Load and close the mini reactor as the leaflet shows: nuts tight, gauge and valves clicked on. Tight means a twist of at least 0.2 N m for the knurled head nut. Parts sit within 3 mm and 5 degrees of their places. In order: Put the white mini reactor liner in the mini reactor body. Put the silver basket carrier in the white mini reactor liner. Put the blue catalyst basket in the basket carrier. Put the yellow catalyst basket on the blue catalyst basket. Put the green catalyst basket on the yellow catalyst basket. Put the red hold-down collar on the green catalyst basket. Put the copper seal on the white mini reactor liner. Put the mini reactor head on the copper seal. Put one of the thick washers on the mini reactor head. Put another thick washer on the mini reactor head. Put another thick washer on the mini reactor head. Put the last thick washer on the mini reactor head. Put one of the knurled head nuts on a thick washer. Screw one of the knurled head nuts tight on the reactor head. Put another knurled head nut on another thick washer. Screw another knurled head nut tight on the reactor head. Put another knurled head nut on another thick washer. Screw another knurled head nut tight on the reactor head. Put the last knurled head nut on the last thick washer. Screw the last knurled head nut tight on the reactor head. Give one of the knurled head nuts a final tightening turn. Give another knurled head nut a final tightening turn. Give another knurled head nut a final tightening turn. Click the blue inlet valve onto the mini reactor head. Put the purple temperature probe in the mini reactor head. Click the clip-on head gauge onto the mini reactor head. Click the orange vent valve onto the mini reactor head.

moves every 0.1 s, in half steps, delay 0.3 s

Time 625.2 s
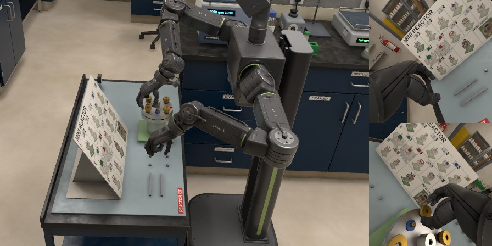C536 R482746620500600500405500468034t512516604i520562605m505563605r491534556l482533550e500674698 L497740538500600500600500505033t512483604i520438606m505438605r492466555l482467550e588702507

R535486504500450500500e510492537
R535490504500450500500e510494533
R537494504500452500500e509494529
R536496502498452498500e509496529
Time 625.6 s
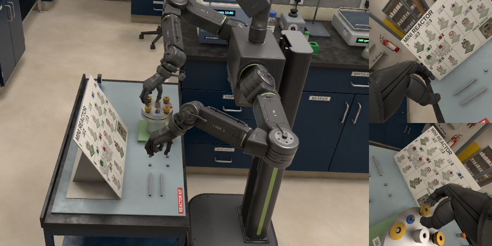C536 R486742620500600500415500448035t513516604i520563605m505563605r491534556l482533550e502670703 L497740538500600500600500505033t512483604i520438606m505438605r492466555l482467550e588702507

R538498502498452498500e509496525
R537498504498450500500e510494521
R537498504500450500500
R537500504500450500500
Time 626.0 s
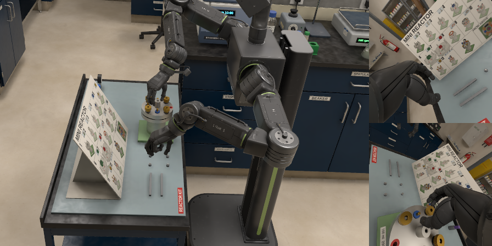C536 R492741621500600500432500427035t513516604i520563605m505563605r491534556l482533550e504669708 L497740538500600500600500505033t512483604i520438606m505438605r492466555l482467550e588702507

R537502504500452500500
R534500502500456500500
R525500503500470500500
hold
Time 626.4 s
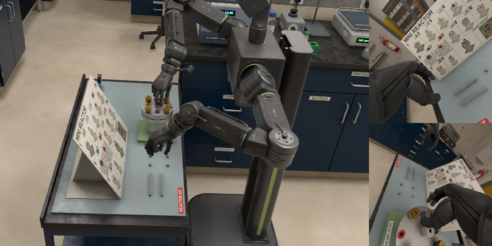C536 R497741621500600500455500411035t513516604i520563605m505563605r491534556l482533550e506668711 L497740538500600500600500505033t512483604i520438606m505438605r492466555l482467550e588702507

hold
hold
hold
R502510502
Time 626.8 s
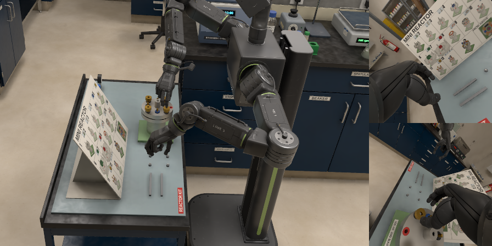C536 R501741621500600500470500405035t513516604i520563605m505563605r491534556l482533550e506666712 L497740538500600500600500505033t512483604i520438606m505438605r492466555l482467550e588702507

R504520502500498500500
R504532502
R504536502t500502500i500497500m500497500
R502534502t500504500i500495500m500495500
R502530502t500504500m500495500
